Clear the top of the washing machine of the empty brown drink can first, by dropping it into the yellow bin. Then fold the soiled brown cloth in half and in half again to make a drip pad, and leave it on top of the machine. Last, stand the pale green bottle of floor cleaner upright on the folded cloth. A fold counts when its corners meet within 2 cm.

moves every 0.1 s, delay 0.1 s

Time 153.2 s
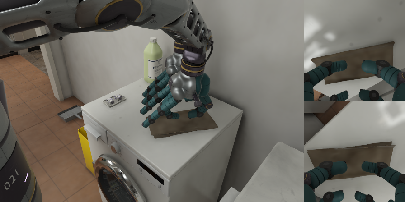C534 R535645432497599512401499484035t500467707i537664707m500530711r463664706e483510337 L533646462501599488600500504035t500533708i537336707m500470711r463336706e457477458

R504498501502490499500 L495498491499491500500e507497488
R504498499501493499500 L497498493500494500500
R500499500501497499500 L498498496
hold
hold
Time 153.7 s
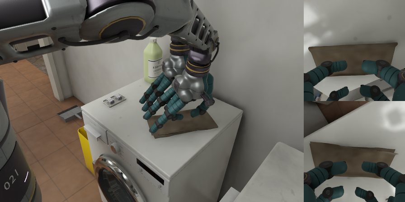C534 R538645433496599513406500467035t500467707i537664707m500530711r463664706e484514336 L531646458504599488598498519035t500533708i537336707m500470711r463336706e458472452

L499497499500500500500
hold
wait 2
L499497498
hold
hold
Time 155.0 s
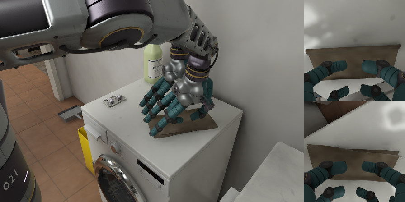C534 R539652433496599513405500468035t500467707i537664707m500530711r463664706e484519338 L531653458503599487598499519035t500533708i537336707m500470711r463336706e461478453

R501522500 L499523499
R499514499 L498514498
R499506498 L498507498
R498504498
R499502498t500499501 L499502498
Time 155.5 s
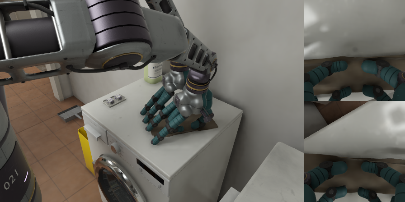C534 R540663434496599513405501469034t500468707i537664707m500529710r463664706e483528341 L532664459503599487598499518034t500533707i537335706m500471709r463336706e465487454

R499501498
Rt500499502m500502502 L498501499t500501501m500498502
hold
Lt500501502i500501501
Rm500502502 Lm500498503
Rt500503501m500498502 Lt500496501m500502502
Rt500504501m500496501 Lt500495500m500504501
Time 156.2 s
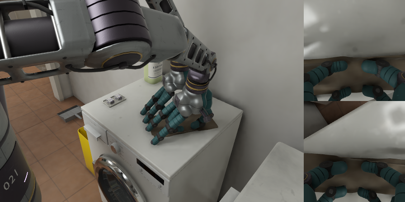C534 R540663434497599513405501469034t500468707i537664707m500530710r463664706e483528341 L532664459503599487598499518034t500532708i537335706m500471710r463336706e465487454

R499501498m500496501 Lm500504501
Rt500503500m500496500 L498501498t500497500m500504501
R498500498t500503500m500496501 Lt500497500m500504501
Rm500496501 Lm500504501
Rt500503501m500496501 L498500499t500497501m500504501
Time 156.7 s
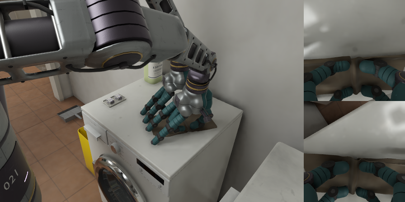C534 R540663434497599513405501469022t500473707i537664706m500523710r463664706e483528341 L532664458503599487598500518022t500527707i537335706m500477710r463336706e465486454

R499500498t500503501m500496501 Lt500497501m500504501
Rt500504500m500496500 Lt500496501m500504501
Rt500504500m500496500 Lt500496500m500504500
R498501498t500504500m500496500 Lt500496500m500504500
Rt500504500m500496500 Lt500496500m500504500
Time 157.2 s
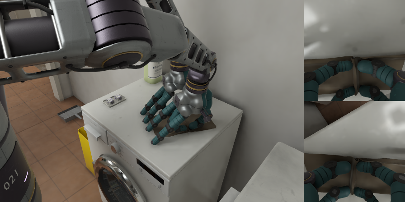C534 R540663434497599513405501469011t500477708i537664706m500517710r463664706e483527341 L532664459503599487598499518010t500522708i537335706m500484710r463336706e465486454

Rm500496501 Lm500504501
Rt500504501m500496501 L498501499t500496501m500504501
Rm500496501 Lt500496500m500504500
Rt500504500m500496500 L498501499t500496500m500499500
Rt500499500m500495500 Lt500500499m500501500
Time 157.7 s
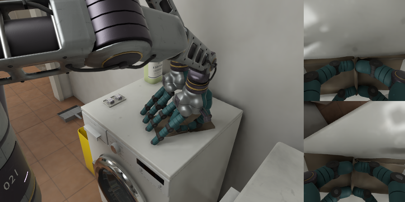C534 R540663434497599513405501469001t500483708i537664706m500511711r463664706e483527341 L532664458503599487598499518000t500517708i537335706m500488710r463336706e465486454

Rt500501499i500499501m500497499r500499501 Lt500499499i500504504m500504498r500503503
Rt500503498i500492506m500495497r500493506 L498500499t500497498i500510508m500507497r500509507
R499500498t500505498i500490508m500493496r500490508 Li500510508m500507497r500510508
R499500498i500490508r500490508 Li500510508r500510508
Ri500490508r500490508 L499501499i500510508r500510507
Ri500490508r500490507 Li500510508r500511507
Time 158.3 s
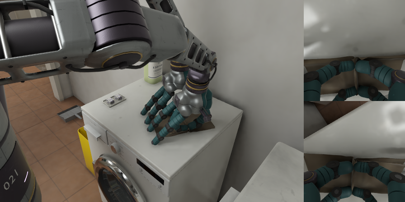C534 R540663434496599513405500469000t500483708i537660710m500510710r463655714e483528342 L531664458502599487598500518000t500517707i537338709m500489710r463346715e466487454

R500501499i500490508r500489507 Lr500511507
Ri500490508r500489507 L500501499i500510508r500511507
Ri500490508r500489507 Li500510508r500511507
Ri500490508r500489506 L501501499500500497500i500510508r500511506
R501501498i500490508r500489506 Li500510508r500511506
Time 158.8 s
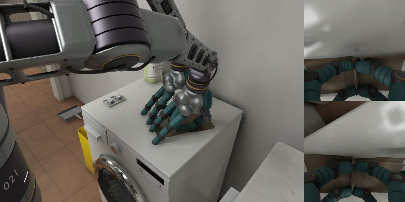C534 R540662434494599512405498469000t500483708i537656713m500510710r463643722e483529342 L531664458500599486598502518000t500517707i537342712m500489710r463355721e466487454

Ri500490508r500489506 L501501500i500510508r500511506
R502501499i500490507r500489506 Li500510508
Ri500490508r500489506 Li500510508
Rt500505498i500489508r500489506 Li500510508r500509505
Rr500489506 Li500511508r500509505
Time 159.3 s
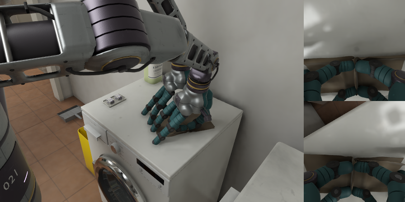C534 R539662434493599512405497469000t500483708i537653716m500510710r463637726e483530342 L531664458499599486598503518000t500517707i537344714m500489710r463360723e466488454

Rr500489506 Li500514510r500509505
Ri500490507 Li500513509r500509505
Li500510508r500509505
L502502499i500510507r500509505
R503501499 L502500499i500510507r500509505
R503496499502501492500r500491504 L501495499501501492500
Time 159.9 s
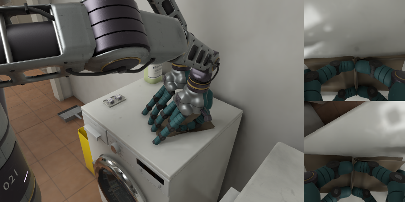C534 R539662433492599512405496469000t500483708i537651718m500510710r463634728e482530343 L531664458499599486598504518000t500517707i537347716m500489710r463363725e466488453

R502490499503501491500i500491506 L500490499501501490500i500510507r500510505e490485503
R501484499 L499484500i500511507r500510505e492482498
R500483498i500491506r500494503 L499483500i500511507r500509505e495485496
R500487499i500491505 L499488499i500511507r500506503e497493499
Ri500493504r500498501 Li500511506e499500501
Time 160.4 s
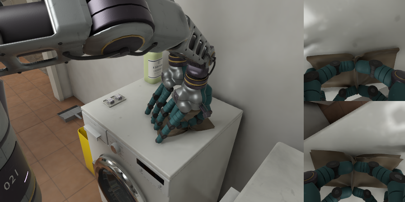C534 R540656434499599514405504470000t500483708i537641724m500510710r463625732e484521339 L532658458506599487598496517000t500517707i537358724m500489710r463374731e464480452

Rt500504498i500495503m500495497r500499500 Lt500497499i500510506m500505498
Rt500503499i500495502m500496498r500502499 Lt500498499i500506503m500503498r500497499
Rt500502499i500500499r500508496 Li500504502m500504498r500494498
Ri500503498r500511495 Lt500497499m500505498r500496498
Ri500505497r500511495 Li500504502r500501500
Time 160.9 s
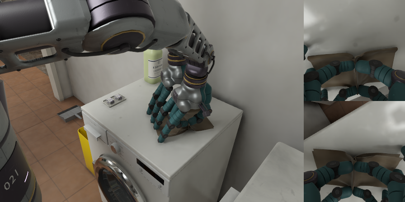C534 R540656434500599515405505469000t500483708i537634728m500511711r463629730e484519338 L531658458506599487598496517000t500517708i537366728m500489710r463371730e463479451

R499498498i500504498r500508496 Lt500497498i500506502m500506497r500503501
Ri500503498r500505497 Lt500496498i500506503r500503501
Rr500503498 Li500507503m500507497r500502501
Ri500502499 Li500507503
R499497499m500497499r500501499 Lr500501501
R499490499500500501500i500502499r500502499 L499491500500499500500m500506497
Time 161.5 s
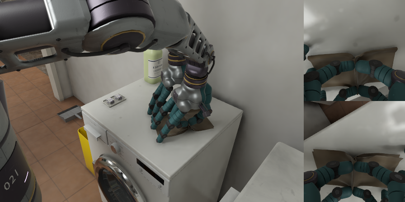C534 R540656433500599515405505469000t500483708i537640724m500511711r463640724e484519338 L531657458506599487598496517000t500517708i537370730m500490710r463375731e463479451

R499479500499500503500i500502498r500503498 L499481500500499501500m500505497e502493490
R499468502i500503498r500504498 L499469502t500497498e500484484
R497462506499499500500 L497462506i500499500m500505498r500499499e496479483
R495461509501500495500i500502499 L495460510501500496500i500497499r500497499e489474489
R493462513502500491500 L493462513502500491500t500497499i500496498m500504498r500496498
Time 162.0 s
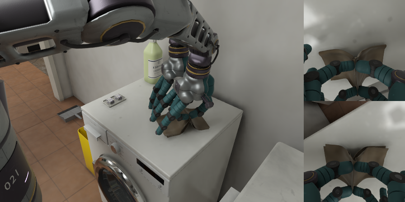C534 R540645435498599514405502469000t500483708i537644722m500511711r463644722e483514338 L531647460506599487598497518000t500517708i537375732m500490710r463375732e462471446

R492466513502500489500 L493467513503500490500i500496498r500495498
R492471512502499490500r500500499 L493472514503500491500i500495497r500494497
R495477509502500492500m500496498 L495479510502500493500i500495498
R497482507501500495500m500497498 L496483508501500494500
R497488504501500498500r500501500 L497489505
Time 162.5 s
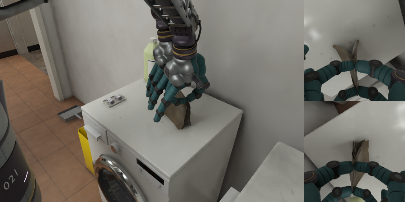C534 R538630442515597518407520470000t500483708i537644722m500511711r463644721e478494338 L529632466521597492596480518000t500517708i537368728m500489711r463368729e448457448

Lr500499499
Li500500499
R500499498i500501499 L500499498500500500500t500498499i500496498m500503499r500495498
L499498499i500493496r500493496
R498498498 Li500492496r500493496
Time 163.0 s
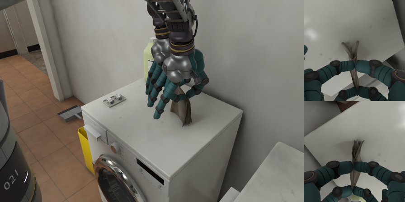C534 R537627443517597519407522470000t500483708i537644722m500511711r463645721e477491338 L529630468524597492596478518000t500517708i537366727m500489711r463365727e445455450

R498498499500500499500 Li500494496r500494496
Li500496497
Li500497498r500497498
Lr500498499
hold
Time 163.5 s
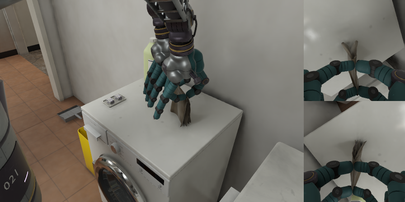C534 R537627443517597518407522470000t500483708i537645721m500511711r463645721e476491339 L529630468524597492596478517000t500517708i537356722m500489711r463357722e445455450

hold
hold
hold
hold
hold
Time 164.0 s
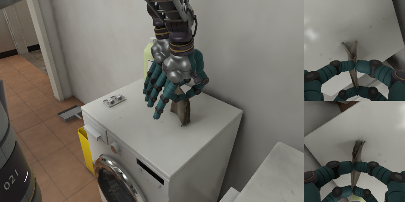C534 R537627443517597518407522470000t500483708i537645721m500511711r463645721e476491339 L529630468524597492596478517000t500517708i537355721m500489711r463355721e445455450

hold
hold
hold
hold
R488505496 L489505497
